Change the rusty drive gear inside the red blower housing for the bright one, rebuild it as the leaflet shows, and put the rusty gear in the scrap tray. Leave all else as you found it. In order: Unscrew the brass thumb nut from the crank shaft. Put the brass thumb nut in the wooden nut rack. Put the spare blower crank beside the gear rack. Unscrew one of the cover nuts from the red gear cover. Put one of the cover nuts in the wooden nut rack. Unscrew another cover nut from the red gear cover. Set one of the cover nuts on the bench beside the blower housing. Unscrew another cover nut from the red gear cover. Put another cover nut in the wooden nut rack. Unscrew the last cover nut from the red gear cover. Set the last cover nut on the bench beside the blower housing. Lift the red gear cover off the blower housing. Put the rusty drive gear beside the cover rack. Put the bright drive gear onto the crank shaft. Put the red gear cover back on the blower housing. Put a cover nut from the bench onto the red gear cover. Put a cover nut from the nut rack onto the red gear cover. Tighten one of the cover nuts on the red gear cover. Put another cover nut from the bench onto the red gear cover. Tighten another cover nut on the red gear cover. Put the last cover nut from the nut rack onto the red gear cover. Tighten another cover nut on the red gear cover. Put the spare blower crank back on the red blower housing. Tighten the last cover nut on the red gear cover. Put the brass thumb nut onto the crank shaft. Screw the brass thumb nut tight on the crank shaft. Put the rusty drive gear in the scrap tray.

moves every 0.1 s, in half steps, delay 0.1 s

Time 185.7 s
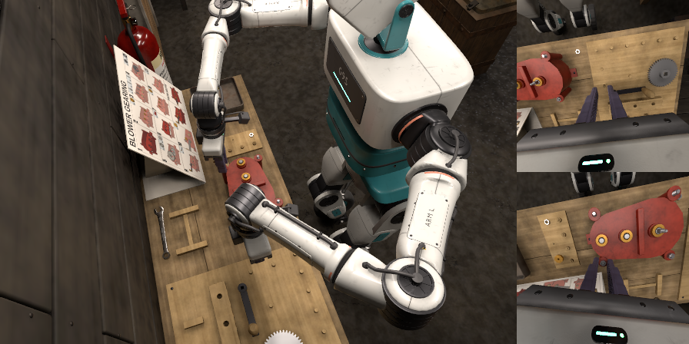C558 R457733399500600500488500401021e465660473 L483721328500600501530500405024e545647285

R500500500500616500500
R500500500500616500500
R500500500500608500500
R500500500500568500500
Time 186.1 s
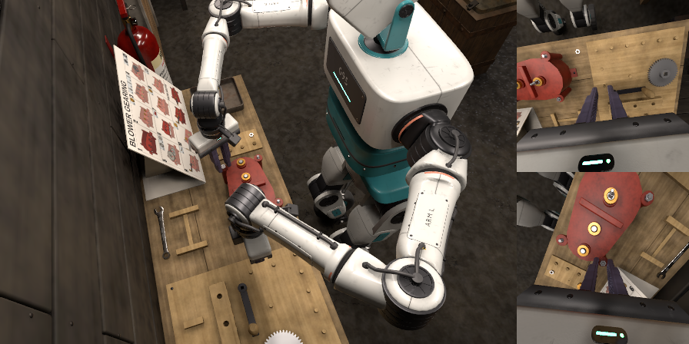C558 R457733399500600500415500447021e465660473 L483721328500600501530500405024e545647285

hold
hold
R500500500500500500500
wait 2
R500500500500500500479
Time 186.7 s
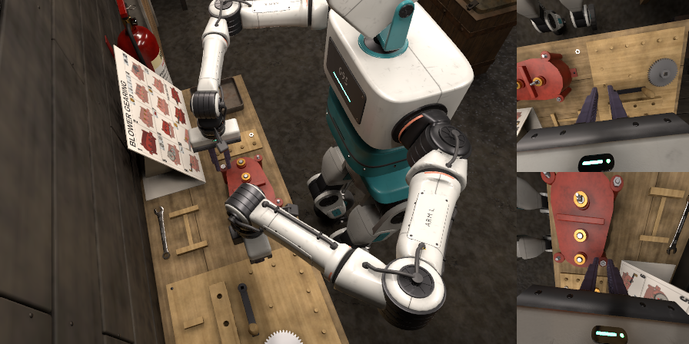C558 R457733399500600500403500475021e465660473 L483721328500600501530500405024e545647285

hold
hold
hold
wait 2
R500500500500492500500
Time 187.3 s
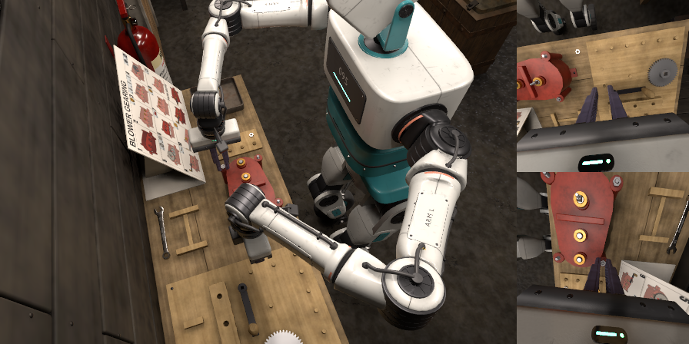C558 R456733399500600500403500475012e465660473 L483722327500600501530500405024e545647285

R500500500502450500500
R500500500502406500500
R500500500500388500500
R500500500500384500500e500492502
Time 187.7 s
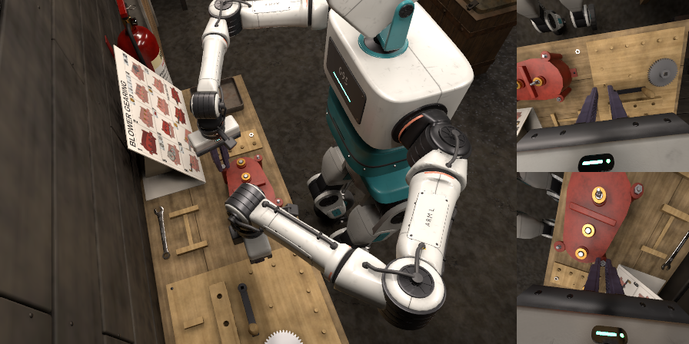C558 R456733399500600500419500442012e465660473 L483721328500600501530500405024e545647285

R500500500500384500500
R500500500500384500500
R500500500500384500500
R500500500500382500500
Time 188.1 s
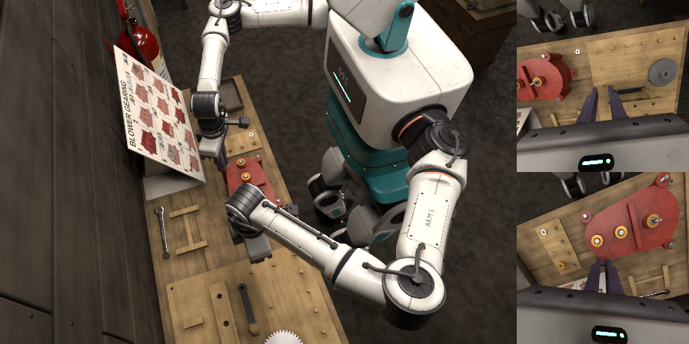C558 R456733399500600500493500400012e465660473 L483722327500600501530500405024e545647285

R500500500500382500500
R500500500500384500500
R500500500500384500500
R500500500500384500500
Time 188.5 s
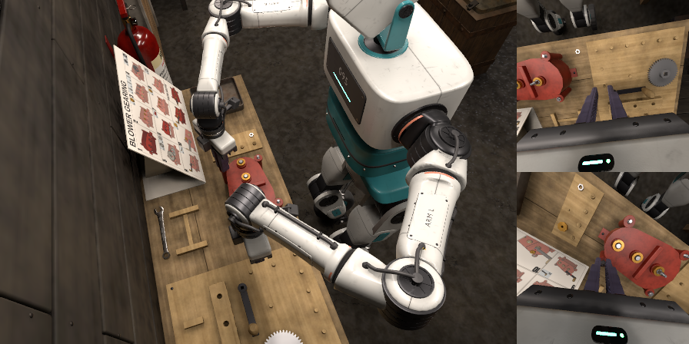C558 R456733399500600500573500431012e465660473 L483721328500600501530500405024e545647285

R500500500500382500500
R500500500500382500500
R500500500500384500500
R500500500500384500500
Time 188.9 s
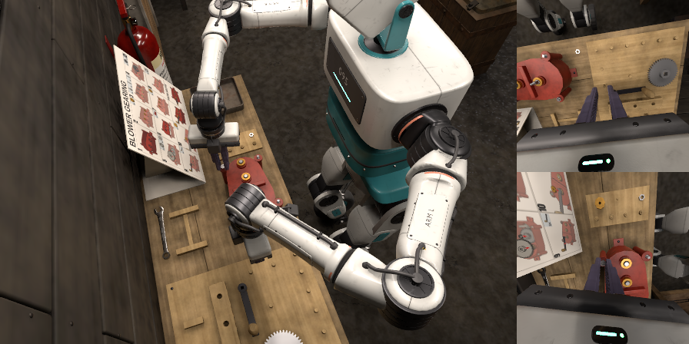C558 R456733399500600500599500513012e465660473 L483721328500600501530500405024e545647285

R500500500500384500500e498490498
R500500500502384500500
R500500500502382500500
R500500500500382500500
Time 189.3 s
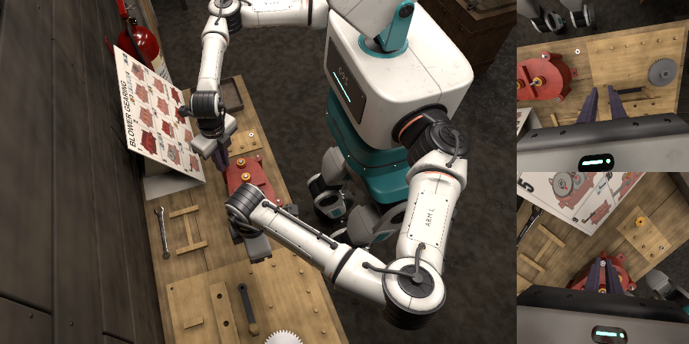C558 R456733399500600500553500585012e465659473 L483721327500600501530500405024e545647285

R500500500500384500500
R500500500500384500500
R500500500500384500500
R500500500500384500500
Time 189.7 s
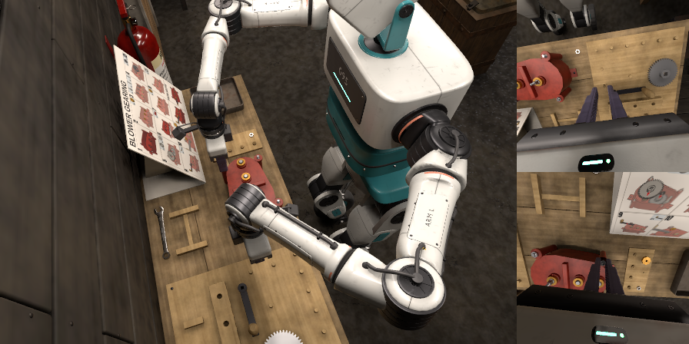C558 R456733399500600500468500595012e465659473 L483721327500600501530500405024e545647285

R500500500500382500500
R500500500500390500500
R500500500500432500500
hold
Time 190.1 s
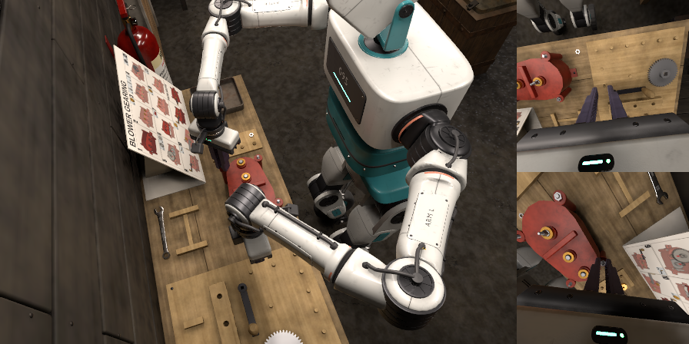C558 R456733399500600500407500537012e465660473 L483721328500600501530500405024e545647285

hold
R500500500500500500500
R500500500500500500514
R500500500500500500509
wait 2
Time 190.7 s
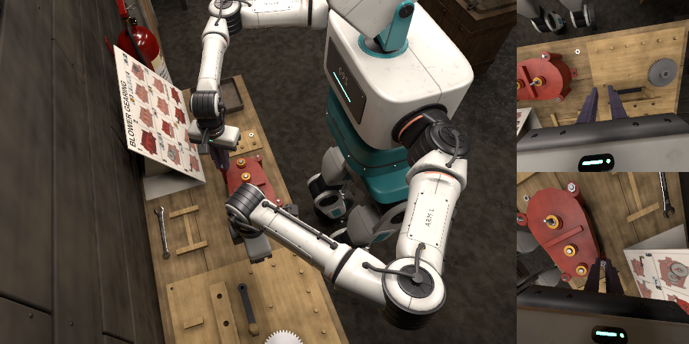C558 R456733399500600500404500527012e465660473 L483721328500600501530500405024e545647285

hold
hold
R500500500500508500500
R500500500500548500500
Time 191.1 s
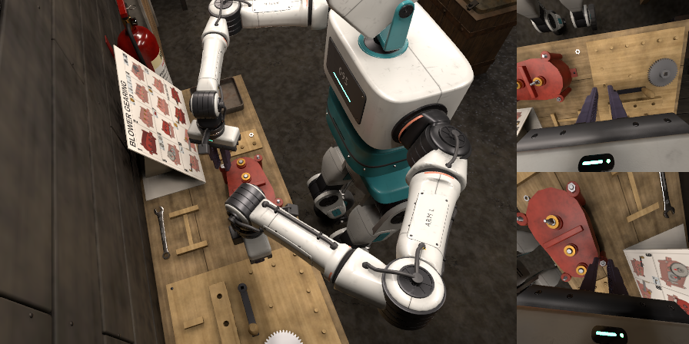C558 R456733399500600500404500527021e465660473 L483721328500600501530500405024e545647285

R500500500500592500500
R500500500500614500500
R500500500500618500500e498492498
R500500500500616500500
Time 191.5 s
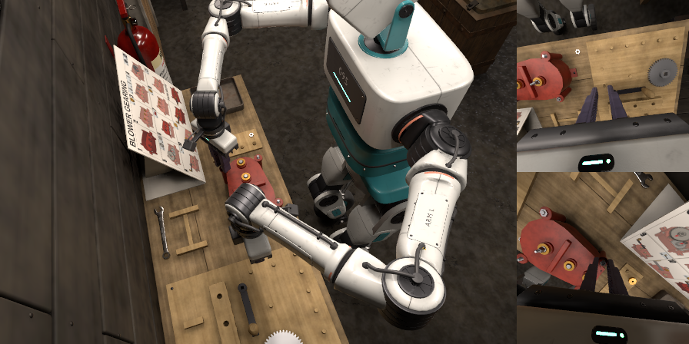C558 R456733399500600500435500576021e465660473 L483721328500600501530500405024e545647285

R500498500500616500500
R502500500500618500500
R500500500500618500500
R500500500500616500500
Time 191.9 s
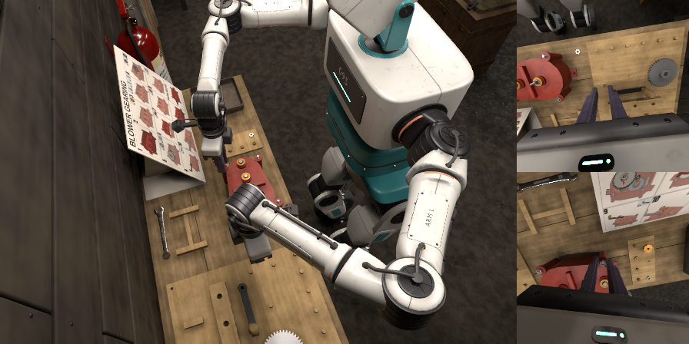C558 R456733399500600500517500598021e465659473 L483721328500600501530500405024e545647285

R500500500498616500500
R500500500498616500500
R500500500500616500500
R500500500500618500500
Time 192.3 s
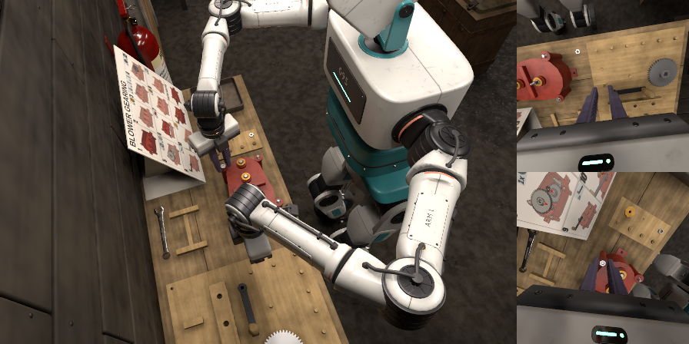C558 R457733399500600500587500549021e465660473 L483721328500600501530500405024e545647285

R500500500500618500500
R500500500500616500500e498492500
R500500500500616500500
R500500500500616500500
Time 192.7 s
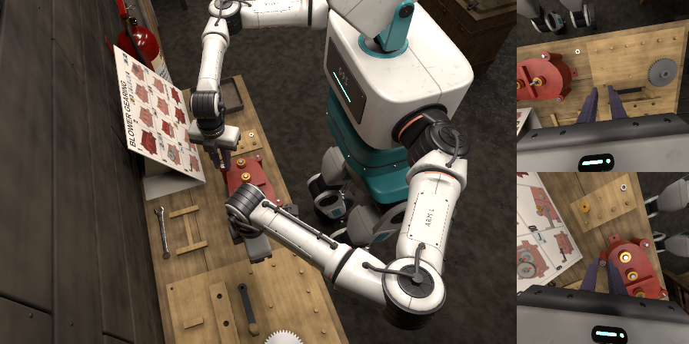C558 R457733399500600500593500464021e465659473 L483722328500600501530500405024e545647285

R500500500500618500500
R500500500500618500500
R500500500500616500500
R500500500500616500500
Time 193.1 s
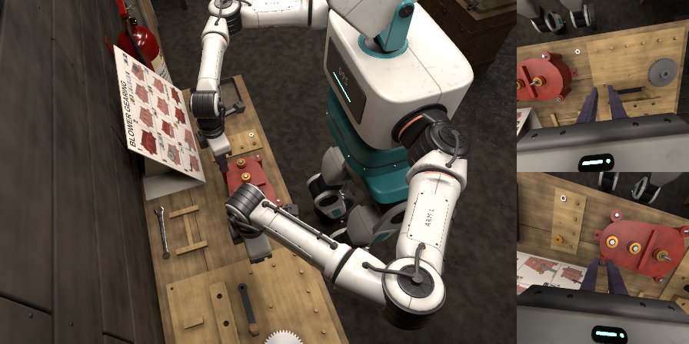C558 R456733399500600500530500405021e465659473 L483721328500600501530500405024e545647285

R500500500500616500500
R500500500500616500500
R500500500502618500500
R500500500502618500500
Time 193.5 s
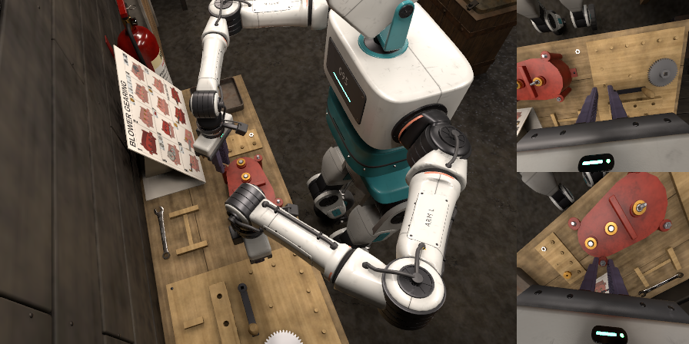C558 R457733399500600500446500416021e465660473 L483721328500600501530500405024e545647285

R500500500500608500500e500492502
R500500500500568500500
R500500500500524500500
hold
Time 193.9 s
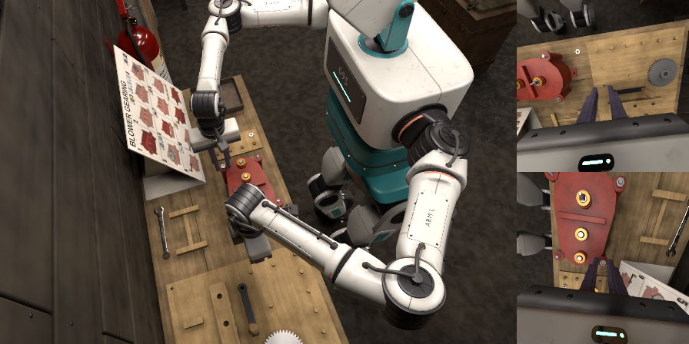C558 R456733399500600500403500474021e465659473 L483721328500600501530500405024e545647285

hold
R500500500500500500479
hold
hold
hold
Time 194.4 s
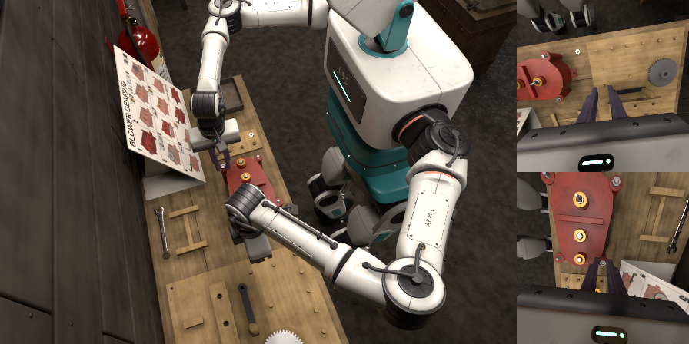C558 R456733399500600500403500476014e465659473 L483722328500600501530500405024e545647285

hold
hold
R500500500500490500500
R500500500500450500500
R500500500500408500500
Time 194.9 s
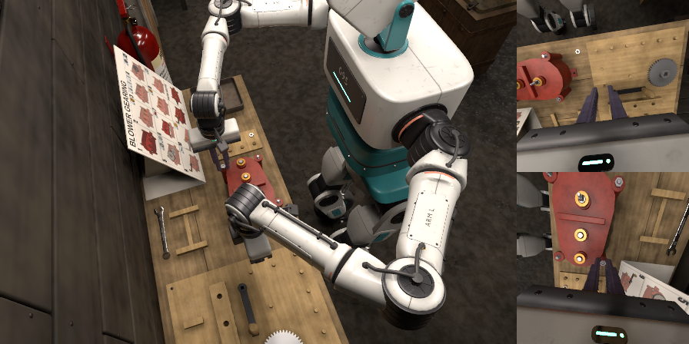C558 R456733399500600500405500468014e465659473 L483721328500600501530500405024e545647285

R500500500500388500500
R502500500500384500500
R502500500500382500500
R502500500500382500500
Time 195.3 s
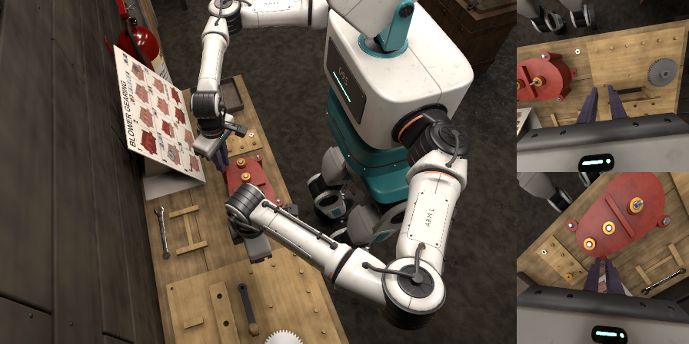C558 R456733399500600500461500408014e465659473 L483722328500600501530500405024e545647285

R500500500500384500500
R500500500500384500500
R500500500500384500500
R500500500500382500500
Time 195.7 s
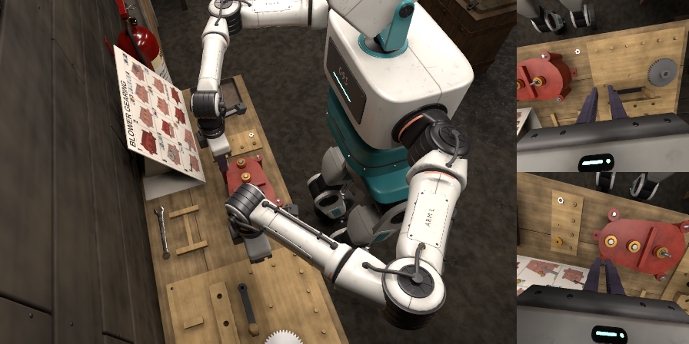C558 R456733399500600500546500411014e465660473 L483721328500600501530500405024e545647285

R500500500500382500500
R502500500500384500500
R502500500500384500500
R502500500502382500500
